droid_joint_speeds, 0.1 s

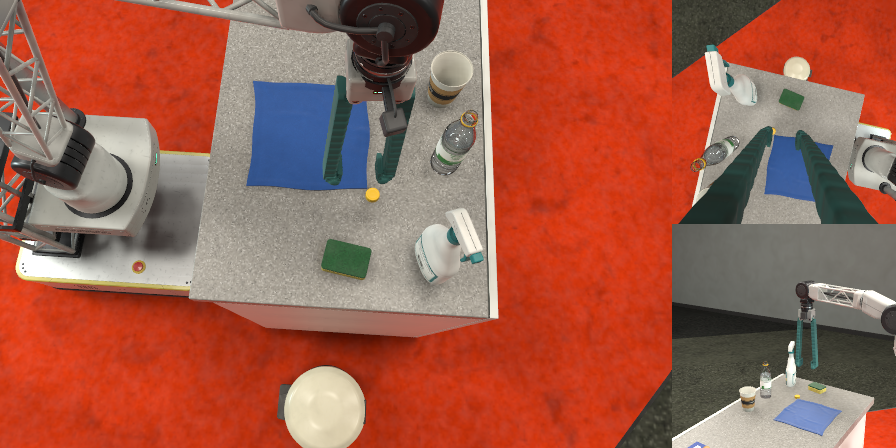R joints 9 17 70 -1 94 -105, 808 -127 212, -2 -1 -100, -99 -10 2, 60. Torso joints 180. Camera 778 -448 962, 0 28 -96, 100 6 1

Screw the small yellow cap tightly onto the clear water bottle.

[-0.11, 0.08, 0.33, -0.05, -0.46, -0.97, 0.68, 0.000]
